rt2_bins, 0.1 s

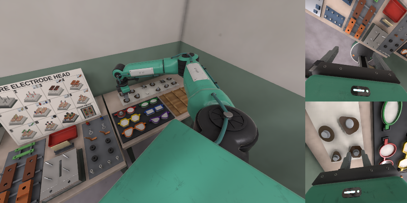R 620 -375 35, 0 0 -100, -94 34 0, 32. L 478 249 291, 0 0 -100, 0 -100 0, 110. Base. Head -49 45. Camera 108 -62 583, 45 -53 -71, -76 -65 0

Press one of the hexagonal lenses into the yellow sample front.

0 128 128 127 128 128 128 180 128 128 128 128 128 128 0 128 128 128 128 128
